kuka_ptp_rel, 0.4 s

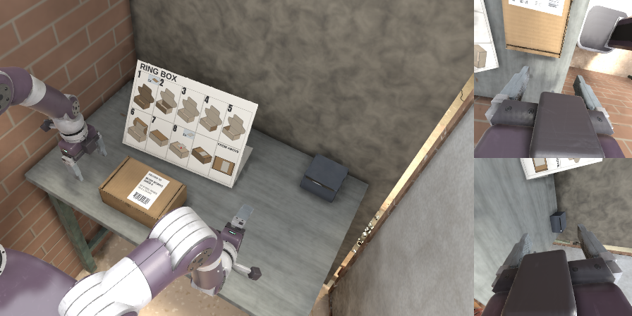R joints 18 8 59 107 -25 -59 -87, 499 -249 1053, 90 8 -42, 42 4 91, 94. L joints 9 34 0 113 14 33 -110, 446 222 1035, 3 -12 -99, -100 -1 -3, 91. Torso joints 801. Base. Camera -23 -430 2056, 56 24 -79, 49 -87 9

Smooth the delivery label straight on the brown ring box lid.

L: PTP_REL {A1 8.76, A2 -2.53, A3 -0.17, A4 0.62, A5 1.85, A6 4.54, A7 -9.98}
L: GRIP(90.9)
